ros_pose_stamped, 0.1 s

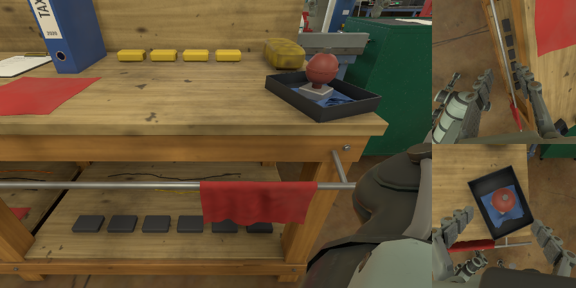R 317 -620 1073, 21 -37 -91, -86 -51 0, 108. L 651 103 1047, 25 -24 -94, 66 -67 34, 44. Camera 131 -62 1107, 58 -58 -58, -70 -71 0
right_pose: {position: {x: 0.3173, y: -0.6201, z: 1.0726}, orientation: {x: 0.847, y: -0.485, z: 0.188, w: 0.109}}
right_gripper: {position: 0.1076}
left_pose: {position: {x: 0.6511, y: 0.1029, z: 1.0471}, orientation: {x: 0.911, y: 0.374, z: 0.068, w: 0.161}}
left_gripper: {position: 0.0441}

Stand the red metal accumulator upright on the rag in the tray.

right_pose: {position: {x: 0.3098, y: -0.6075, z: 1.0726}, orientation: {x: 0.847, y: -0.485, z: 0.188, w: 0.109}}
left_pose: {position: {x: 0.6511, y: 0.1029, z: 1.0472}, orientation: {x: 0.911, y: 0.374, z: 0.068, w: 0.161}}
